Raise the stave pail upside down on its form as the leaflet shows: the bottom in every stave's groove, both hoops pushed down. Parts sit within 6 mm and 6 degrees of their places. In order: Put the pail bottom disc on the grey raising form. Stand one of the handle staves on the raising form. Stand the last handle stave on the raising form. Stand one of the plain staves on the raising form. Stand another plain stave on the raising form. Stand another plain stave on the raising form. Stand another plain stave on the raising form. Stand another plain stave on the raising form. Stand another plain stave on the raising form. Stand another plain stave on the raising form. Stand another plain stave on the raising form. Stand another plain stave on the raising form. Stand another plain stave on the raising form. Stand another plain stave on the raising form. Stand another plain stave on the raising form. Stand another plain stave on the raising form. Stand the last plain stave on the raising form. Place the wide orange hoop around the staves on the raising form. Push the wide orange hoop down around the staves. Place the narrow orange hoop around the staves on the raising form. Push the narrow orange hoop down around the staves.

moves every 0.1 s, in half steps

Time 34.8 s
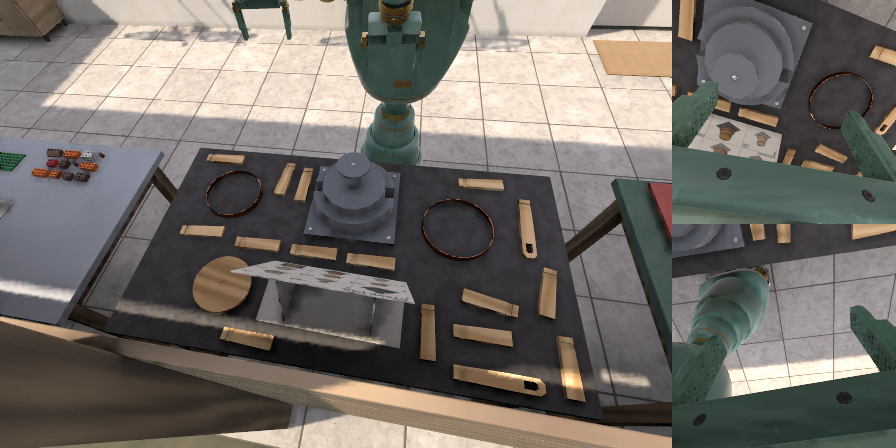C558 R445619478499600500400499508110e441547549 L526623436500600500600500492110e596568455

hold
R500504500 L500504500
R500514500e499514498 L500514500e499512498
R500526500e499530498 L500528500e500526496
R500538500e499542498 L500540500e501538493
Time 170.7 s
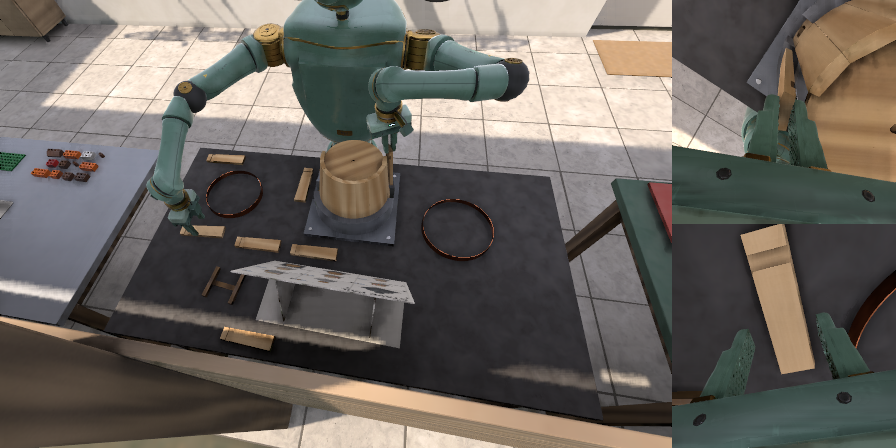C558 R369726395500600500510500599056e380651464 L529676424509600501403509478011e596626428

hold
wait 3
R502500499
hold
hold
hold
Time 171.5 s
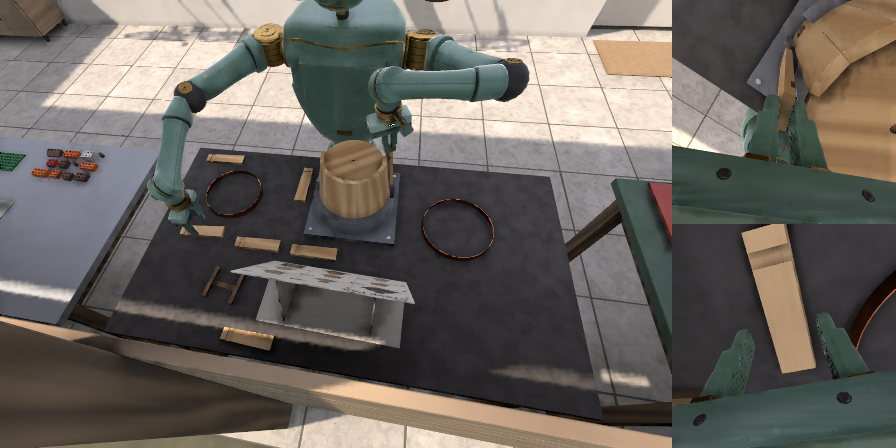C558 R369726395499600500510500599056e380651464 L529676424509600501403509478011e596626428

R501510502 L494502501502498499500
R499522503 L487504499504496498500
R498530501 L484506498502496499500
R498530501 L486506498
R501526502 L490504498
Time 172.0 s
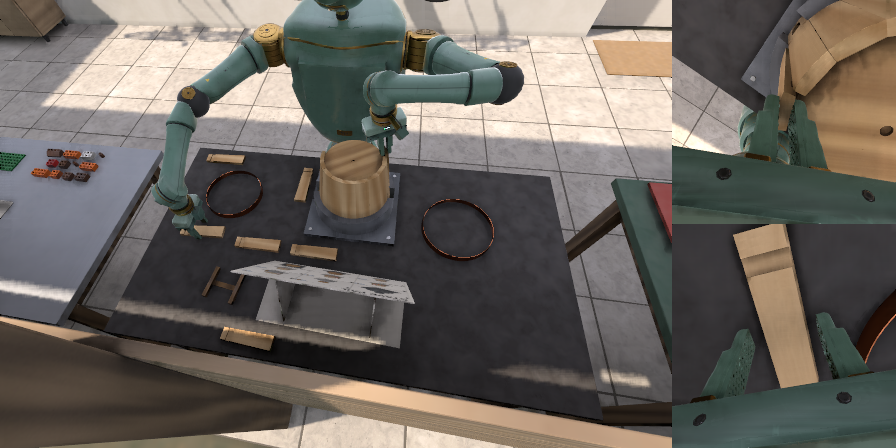C558 R369733395500600500510500599056e381654463 L525678423510599503404510476011e592627426

R500520500 L493502499501502497500
R500514500 L495500498
R500508500 L495500498501502497500
hold
hold
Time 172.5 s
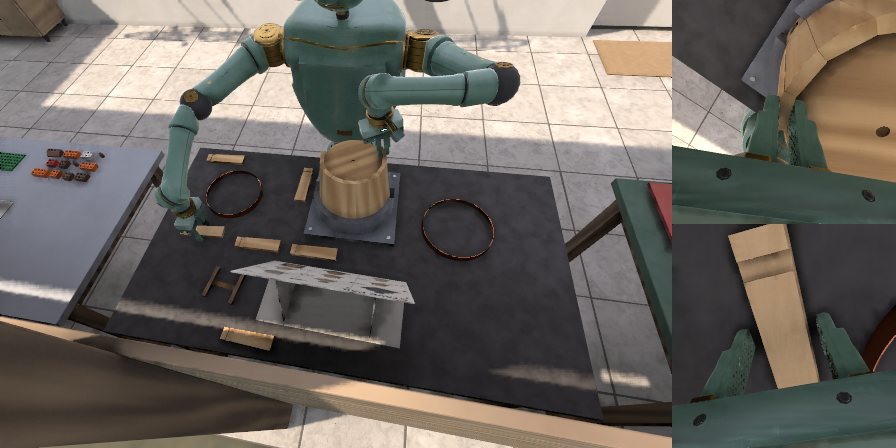C558 R369736395499600500510500599056e382656463 L524678423512599504403512477011e590626425

hold
R501500502501500502473 L501500502498500501514
L501500502500500500512
R500498500
hold
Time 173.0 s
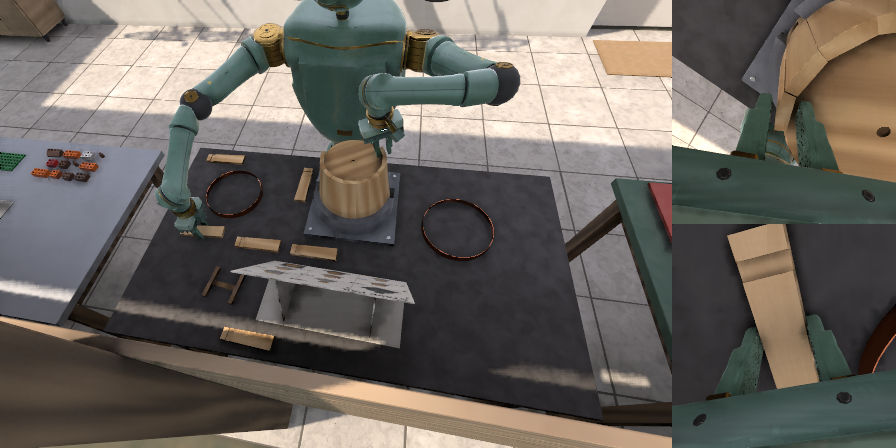C558 R369736395499600501510499599040e382656462 L524678423512599504403513477023e590626425

R501490502 L498490501
R501476502 L498476501
R503460501499492498500 L496468500497504503507
R510448502498480496500 L490468498496512511500
R519442502496466495500 L483468492495522518500
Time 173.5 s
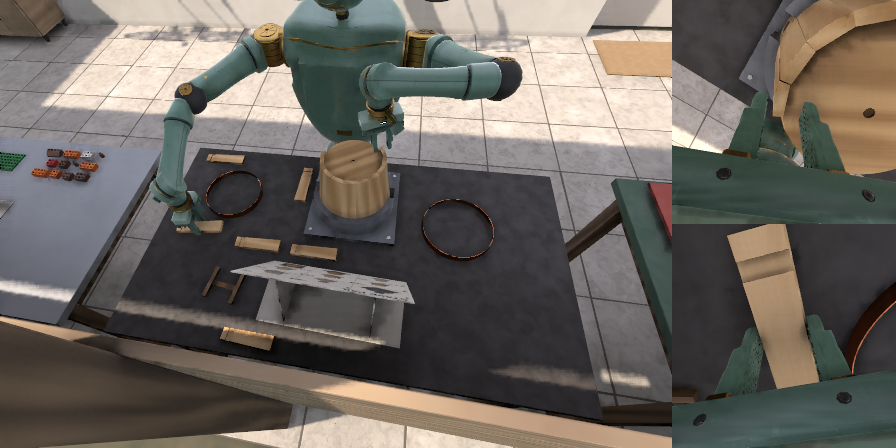C558 R371727395500600499500501600040e380652465 L522672422507600501402507483030e590623426

R528444505496452495500 L476468485495530522500
R540446506495446494500 L467470480495534527500
R547446507493444494500 L461472476495534528500
R555448510490444498500e480474524 L455472472498534529500
R566448514491444500500 L448472469500534529500
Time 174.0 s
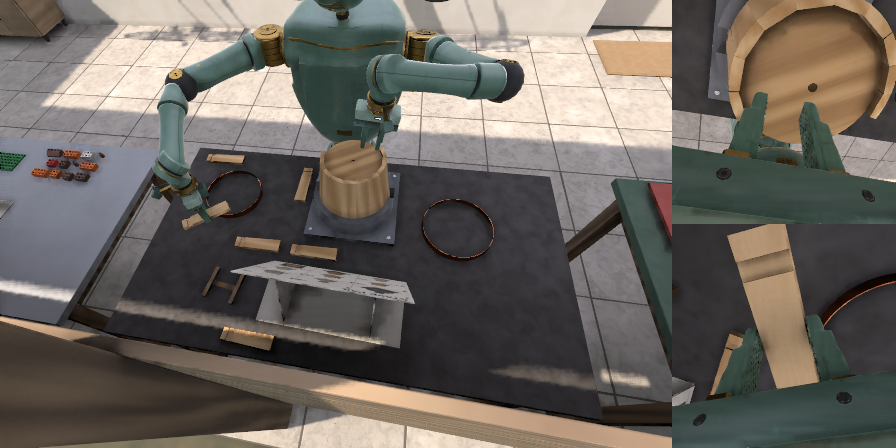C558 R383712397505600493451508587040e374646471 L512664415482598500403482515030e592625426

R571450516489444500500 L445476466502534528500
R575452516487446501500 L440478466504534529500
R582454520484446503500 L436482465505536531500
R585454523484446503500 L436484465507536530500
R589454526483446506500 L434484466508534527500
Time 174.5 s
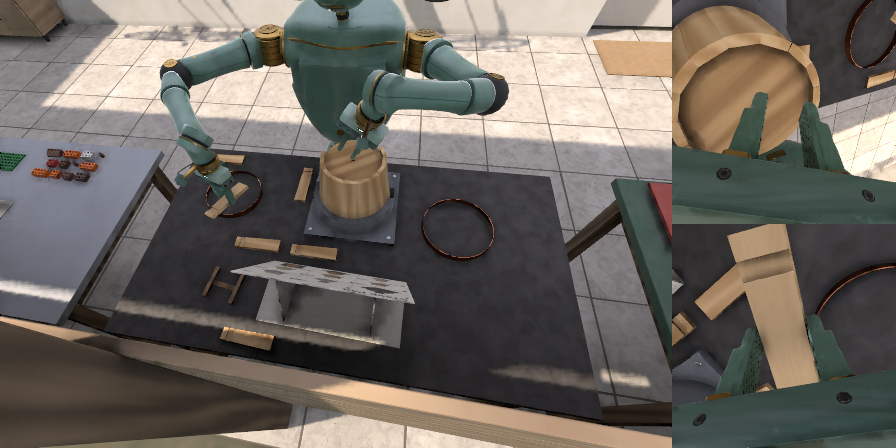C558 R404699401507598482414516549040e370642477 L495658405459590515421457543030e584630422

R593456526482446508500 L432486467510534526500
R592458529480448509500 L434490471512534527500
R594458528478448510500 L436492474514536526500
R592458529478450510500 L441496481515534524500
R593458530476450511500 L444498488517534523500
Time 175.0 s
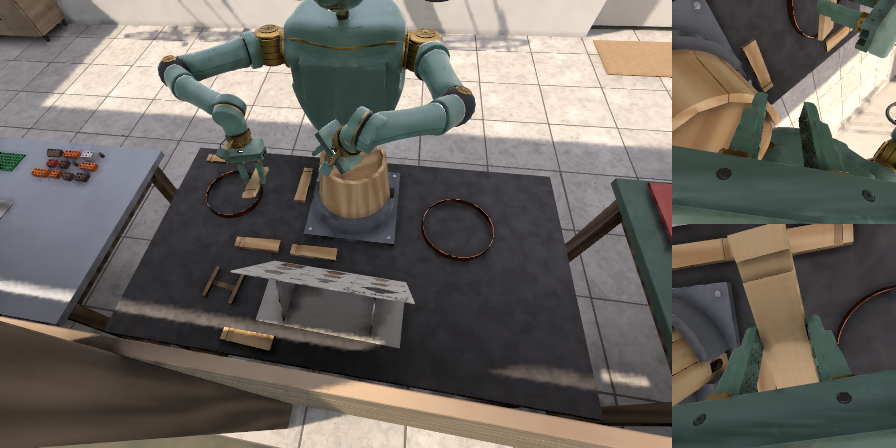C558 R429687409510594466401511501040e371639477 L478656398449575541451435557030e565634417

R592458529475452512500 L450502496519534522500
R589458528472452515500 L455506503520534520500
R584458526472454515500e523476472 L467508509518530516500
R579456524471456513500 L475506513515526513500
R566462520476466511500 L485506516511518510500
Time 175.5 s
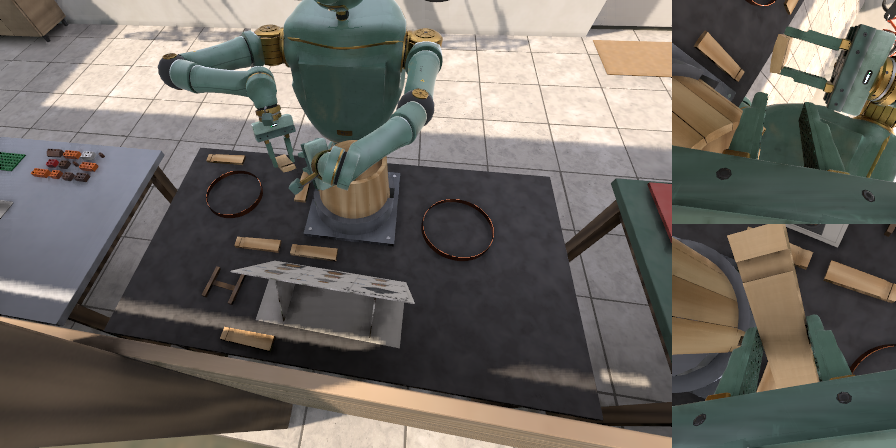C558 R453676415516584448409492459040e375634470 L469658400454558567478419555030e541636418

R547472516487482506500 L492504512507512506500
R527484507496494502500 L496502506503506503500
R512492503
hold
hold
hold
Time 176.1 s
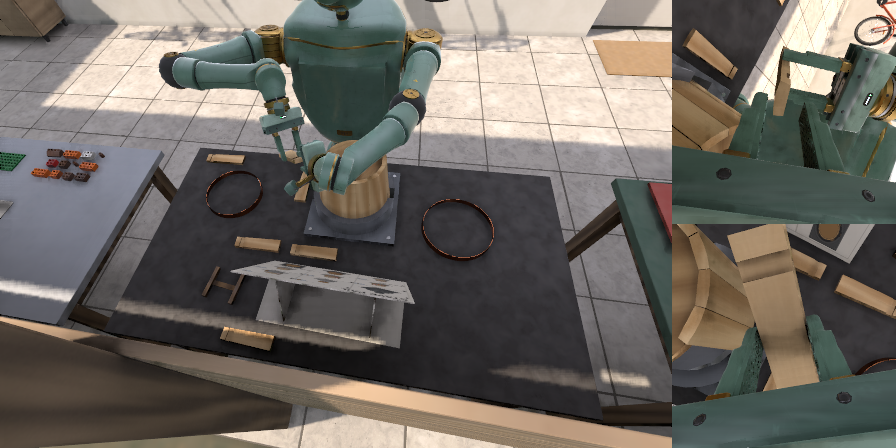C558 R458673416517583446412489454040e379631467 L468659401455555570482417554030e536636419

L498508510502500499500
L496516520502498499500
L492518521502498499500
L493514519
L493510514
